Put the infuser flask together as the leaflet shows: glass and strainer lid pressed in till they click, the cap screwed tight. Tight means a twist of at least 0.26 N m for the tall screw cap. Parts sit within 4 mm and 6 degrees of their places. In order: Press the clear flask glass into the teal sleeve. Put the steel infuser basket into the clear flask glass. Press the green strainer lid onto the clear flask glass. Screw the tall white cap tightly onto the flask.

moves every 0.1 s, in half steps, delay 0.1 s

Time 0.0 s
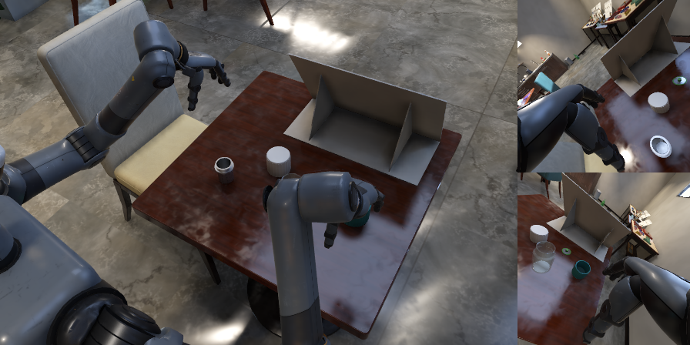C548 R530667375500600500561500579096t517487622i529606624m506607625r482607621e500686296 L455663470499600500439500421096t517513622i529394623m506393625r482393621e378679443

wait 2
Lr501511502
Lr504542495
Lr505563468
Lr504553450
Lr501525456
hold
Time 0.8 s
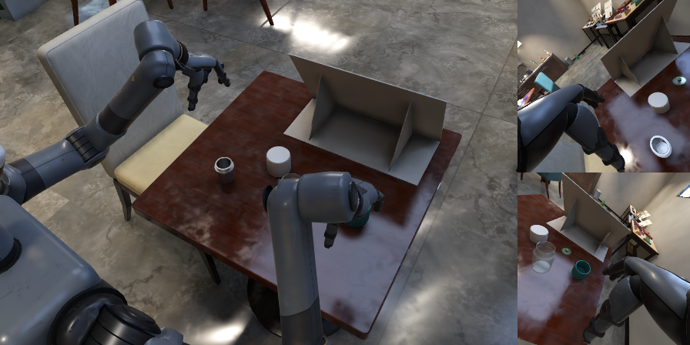C548 R530667375500600500561500579096t517487622i529606624m506607625r482607621e500686296 L455663470499600500439500421096t517513622i529394623m506393625r487456593e378679443

Lr500501493
Lr500500495
Lr500499496
Rr501490501 Lr500499497
Rr504458495
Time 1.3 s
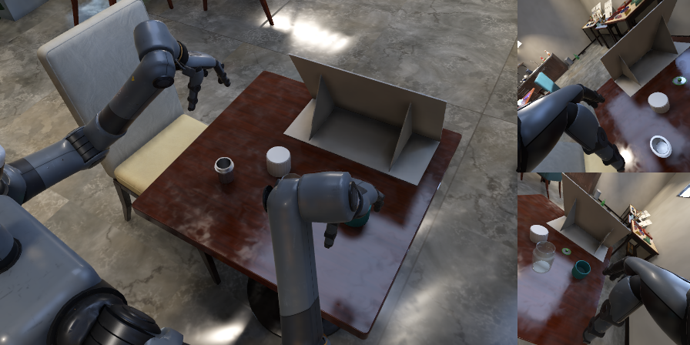C548 R530667375500600500561500579096t517487622i529606624m506607625r482607621e500686296 L455663470499600500439500421096t517513622i529394623m506393625r487460568e378679443

Rr505437468
Rr504448448
Rr501475453
hold
Rr500500492
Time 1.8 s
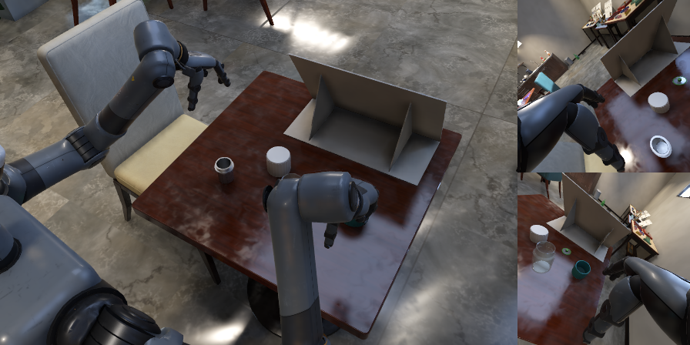C548 R530667375500600500561500579096t517487622i529606624m506607625r487540575e500686296 L455663470499600500439500421096t517513622i529394623m506393625r487460567e378679443

Lm500501500
R492500516500498500500t500506502i499494501m500494500e506486494 L501496507500506500500t500499500i500502501
R478500541500494500500t500511502i499489501m500488500e515464490 L501490519500512500500t500490503i500505502m500505501r500500499
R468504564500490500500t500506502i500497501m500497500r500500499e521450495 L500486534500520500500t500497501i500502501m500503500r500500499
R461510581500488500500t500518503i499492501m500491500r500500497e521460520 L500484543500528500500t500492502i500502500m500503500
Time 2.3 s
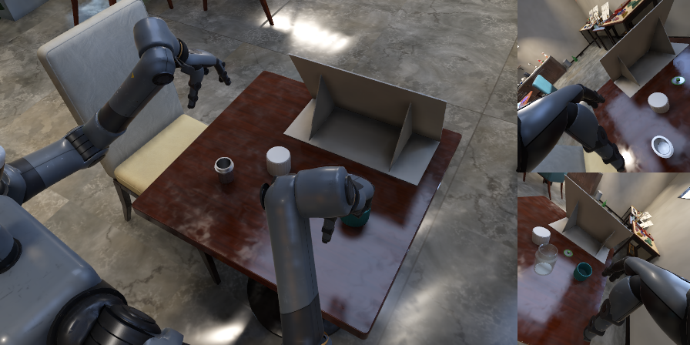C548 R527667381500600500558500581087t517495624i528597625m506599625r487540567e503679295 L455662472499600500434500425096t517509623i529397625m506396625r487460567e378677444

R456514590502488501500t500503500i500497500m500497500r500500499 L501482548500530500500t500484503i500506502m500507501r500500498
R456516592502486501500t500509501i500494500m500494500 L503482549501530498500t500498501i500502501m500502500r500500501
R453520593502486501500t501519500i499491501m500490500r500500498 L501484546501526498500t500506499i500499500m500499500r500500501
R452522594502486501500t500496499i500502500m500499500r500500501 L499482540500518500500m500497499
R454532591503486499500t500502500i500497500m500497500r500501500 L500488530500510500500
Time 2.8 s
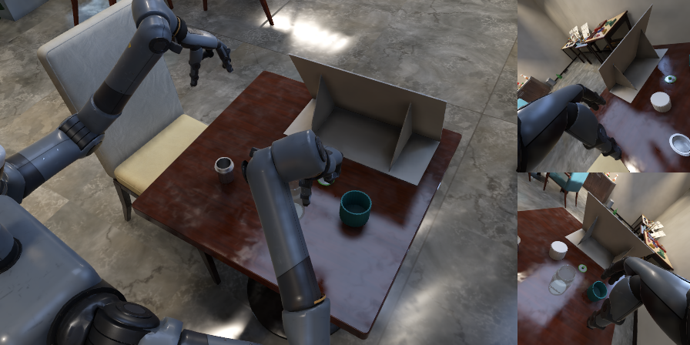C548 R516671403499600499549501587068t517507626i528592626m506592625r487540565e506676307 L456658484499600501418500443086t517503625i528400625m506400625r487460566e377671446

R457544586503486499500t499486498i501505499m500506500r500500502 L501494514
R464552567502488501500t500492498 L500498504
R476554544502492501500
R485542524503496499500
R494520508
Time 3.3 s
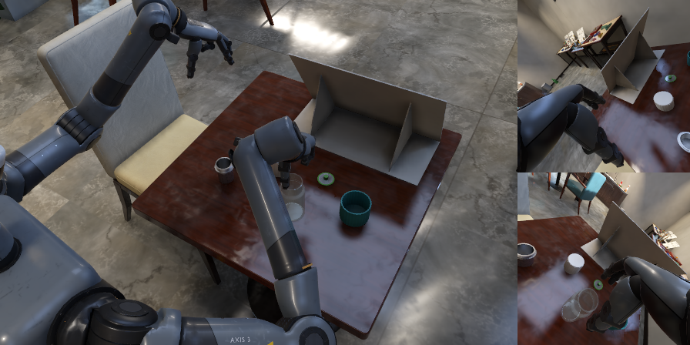C548 R506683422499600500539501592078t517499624i528594625m506595625r487540566e505679321 L456656488499600501415500447094t517509623i529398625m506398625r487460567e377668447

R497506501500498500500
hold
hold
hold
hold
R502524501
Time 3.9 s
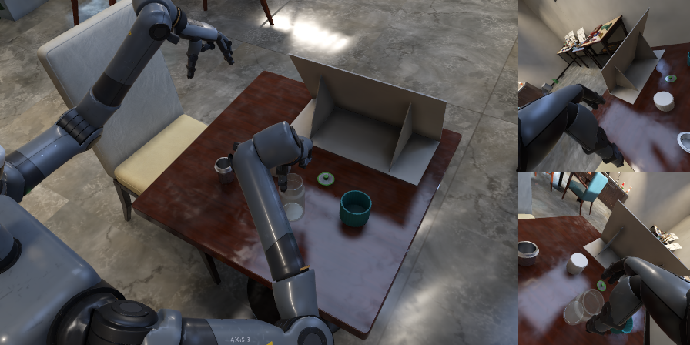C548 R505686424499600500538500593079t517499623i528594625m506595625r487540566e504681321 L456656488499600501415500447094t517509623i529398625m506398625r487460567e377668447

R504548502
R503556499
R502548501t500504500i500499500m500498500
R500530500t500510501i499494500m500492500
R500512500t500513500i499490500m500488500
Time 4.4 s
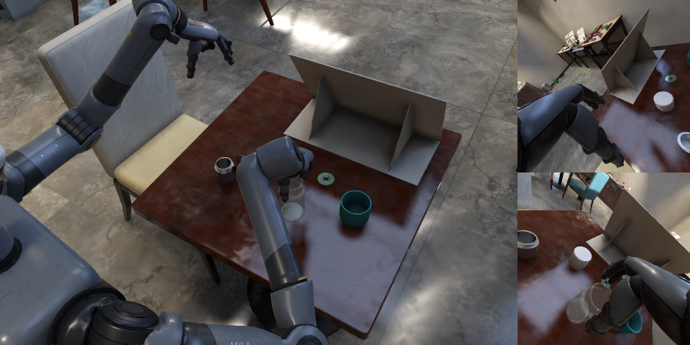C548 R506696424499600500538500593079t517499623i528594625m506595625r487540566e503685318 L456656488499600501415500447094t517509623i529398625m506398625r487460567e377668447

Rt500512500i499490500m500488500
Rt500509500i499491500m500488500
Rt500499500i499490500m500488500
Rt500496500i499489500m500495500
Rt500505499i500499499m500498499
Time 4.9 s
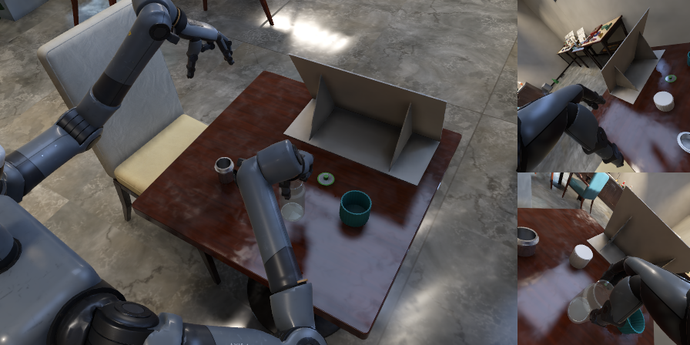C548 R506698424499600500538500593050t517512624i527580625m506578625r487540566e502686317 L456656488499600501415500447094t517509623i529398625m506398625r487460567e377668447

Rt501523497i500497499m500495498r500500498
R500496500t502536492i499491497m500489496r500500497
R502478501t503535491i499485497m500485495
R509456500500502500500t503535491i498480496m500480494r500500497
R530442495r500500497
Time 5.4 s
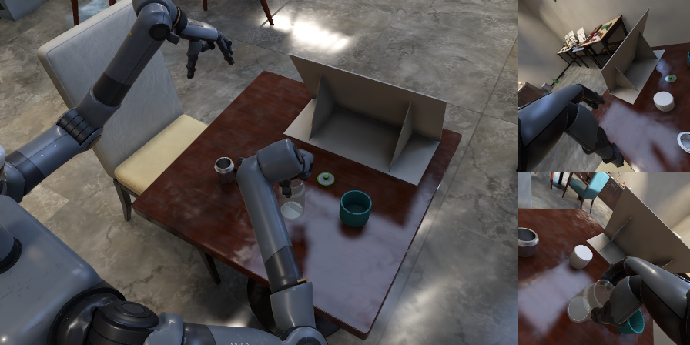C548 R506696424499600500538500593046t516516623i526579624m506578625r487540564e503685318 L456656488499600501415500447094t517509623i529398625m506398625r487460567e377668447

R552434492501502498500
R569440489500504500500t504535490r500500497
R578448490500504500500
R584458488
R585466489501504498500r500501498
